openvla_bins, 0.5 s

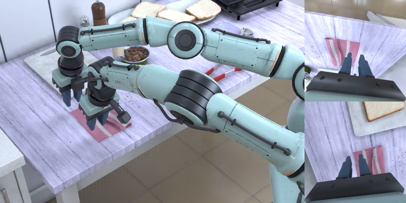R -235 -9 1403, -10 65 75, 80 -39 45, 24. L -155 56 1320, -18 55 81, -80 39 -45, 24. Camera 921, -3 -78 -62

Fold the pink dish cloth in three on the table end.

155 129 156 128 129 129 65 158 129 152 128 129 129 65
